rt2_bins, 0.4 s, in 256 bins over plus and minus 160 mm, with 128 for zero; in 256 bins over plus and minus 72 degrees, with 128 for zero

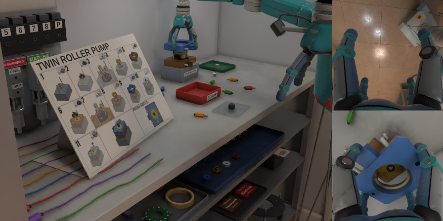R 433 -690 148, -1 0 -100, 69 -72 -1, 114, tips 0 -64 124, 65 0 124, 0 64 125, -66 0 124. L 419 280 265, 0 0 -100, 0 -100 0, 126, tips 0 73 123, 73 0 123, 0 -73 123, -73 0 123. Base. Camera 808 845 484, -18 -91 -37, -98 19 1

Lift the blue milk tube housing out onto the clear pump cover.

0 123 153 150 128 128 128 54 128 128 128 128 128 128 128 128 128 128 128 128 128 128 128 128 128 128 0 128 128 128 128 128 128 128 128 128 128 128 128 128 128 128
